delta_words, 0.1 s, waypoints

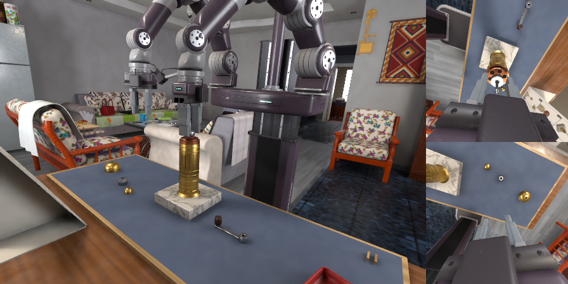R -240 91 753, 0 100 0, -99 0 15, 36. L -57 117 583, 0 100 0, -50 0 -87, 40. Base. Camera 344, 1 25 97, 100 -5 0

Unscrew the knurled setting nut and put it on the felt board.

R right 0 tipaway 0 L right 0 cw 28 B500501500
